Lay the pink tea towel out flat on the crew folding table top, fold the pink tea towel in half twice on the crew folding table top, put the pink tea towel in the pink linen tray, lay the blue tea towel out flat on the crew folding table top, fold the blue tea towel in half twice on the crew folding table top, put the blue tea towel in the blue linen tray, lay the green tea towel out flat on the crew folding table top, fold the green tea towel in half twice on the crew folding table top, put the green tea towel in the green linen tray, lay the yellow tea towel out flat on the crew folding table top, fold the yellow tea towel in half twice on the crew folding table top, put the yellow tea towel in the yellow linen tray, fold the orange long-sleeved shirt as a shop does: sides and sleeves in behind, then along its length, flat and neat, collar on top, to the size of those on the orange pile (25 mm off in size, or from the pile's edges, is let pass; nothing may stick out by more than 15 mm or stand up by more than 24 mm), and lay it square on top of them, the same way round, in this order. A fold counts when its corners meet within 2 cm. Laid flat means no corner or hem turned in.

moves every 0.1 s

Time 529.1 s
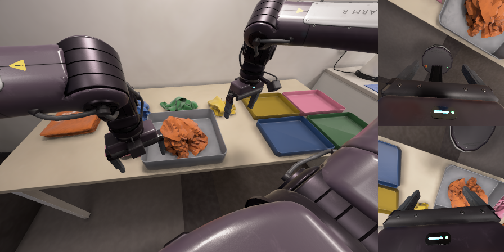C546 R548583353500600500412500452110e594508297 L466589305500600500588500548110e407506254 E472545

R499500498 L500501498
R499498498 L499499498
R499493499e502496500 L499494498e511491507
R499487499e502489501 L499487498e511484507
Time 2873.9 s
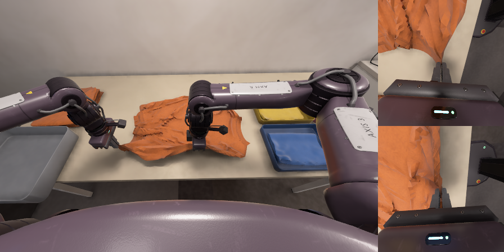C555 R508636319500600500501500400005e576551311 L419632320500600500500500400002e371546266 E500555

R499513500499501500500e506498498 L500516498500500499500e505499510
R499513503498501500500e504497499 L500517501498500499500
R499511507495500500500e502494500 L500515506496500500500
R499510510493500500500e500491501 L501513510494500500500
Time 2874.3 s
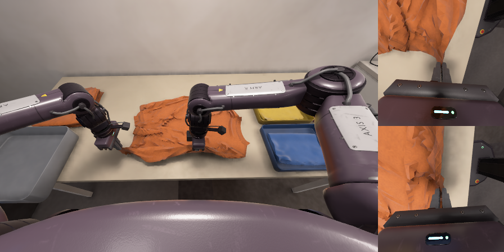C555 R508642322500600494500494400005e574550312 L420639321500600495500495400002e373547270 E500555

R499508512492500500500e497490501 L501511513492499499500e518495533
R499507512492500500500e495490501 L500509513491500500500e521493535
R499506513492500500500e493490501 L499508513491500500500e524493535
R500506513491500500500e492496502 L499508513491500500500e526493534
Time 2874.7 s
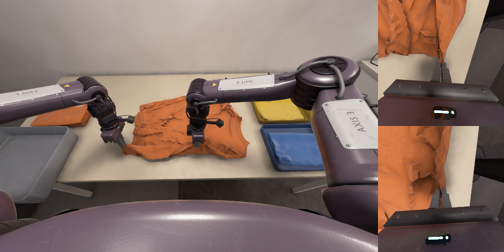C555 R508644327500598482500482402005e568546312 L420643327500598481501481402002e380545282 E500555

R500505513491500500500e490501502 L499507514491500500500e529495533
R500507512491500500500e486500502 L499509513491500500500e531497532
R500508512491500500500e483499502 L498511512492500500500e531499529
R500508512492500500500e482501502 L499511512493500500500e532502527
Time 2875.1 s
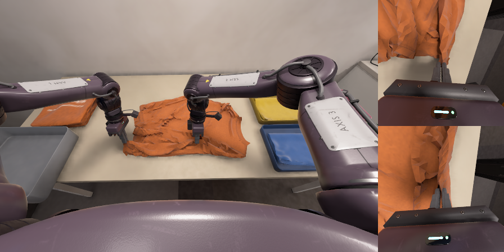C555 R509647333500595468500468405005e559546313 L420647333500595468501468405002e391544294 E500555

R500510510493500500500 L499513511493500500500
R499511509494500500500 L499514510494500500500
R499512508495500499500 L499514509494500500500
R499510507495500499500 L499512508495500500500
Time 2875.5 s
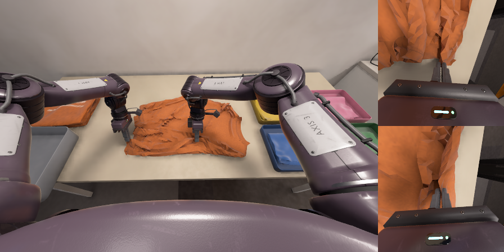C555 R509651336500592460500460408005e549551314 L420652337501592460501460408002e403549303 E500555

R499507505496500500500 L499509506497500500500
R499504503 L500506503498500500500
R499502501
hold
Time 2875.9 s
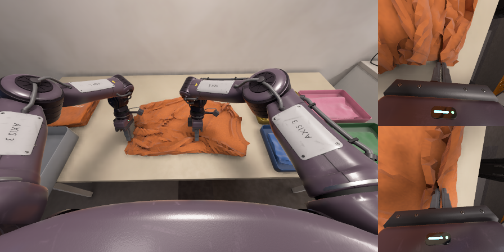C555 R509653338500590457500457410005e543553313 L420654339500590457501457410002e410553306 E500555

hold
hold
hold
R500501500 L499501500
R500502500 L499502501
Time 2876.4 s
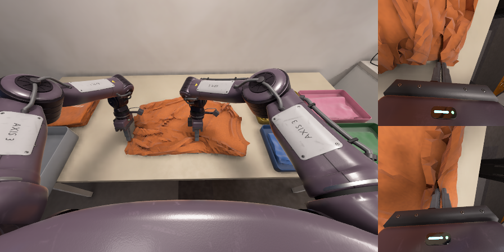C555 R509653339500590457500457410005e543554313 L420654339500590457501457410002e410553306 E500555

R500503502 L501503502501500500500
R500503504501500500500 L502503504502500500500
R500503504502500500500 L502504505
R500503504502500500500 L502504505502500500500
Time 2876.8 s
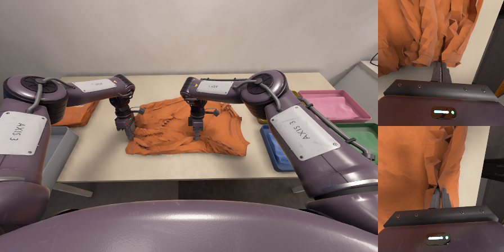C555 R509655340500591458500458409005e543554313 L421655342500591459501459409002e411554307 E500555

R499502503502500499500 L502503503
R499501501 L500501502
hold
hold
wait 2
